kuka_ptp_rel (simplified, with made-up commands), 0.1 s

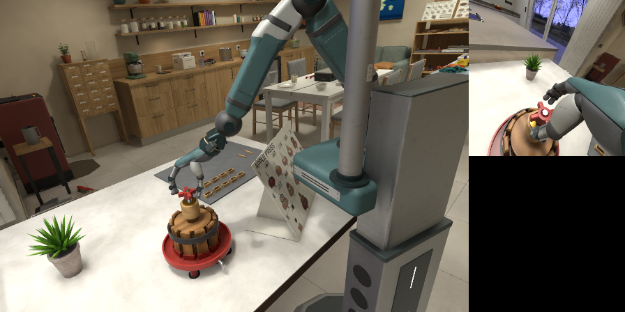R joints -68 24 125 -13 32, 227 503 233, -23 28 -93, 73 68 2, 61, tips 15 9 124, 24 85 125, 7 85 125. Torso joints 728. Base. Camera -476 643 656, 83 -36 -42, -43 -90 -9

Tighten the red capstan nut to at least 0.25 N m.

PTP_REL {A1 -0.63, A2 0.39, A3 -1.84, A4 2.43, A5 -6.97}
GRIP(60.8)
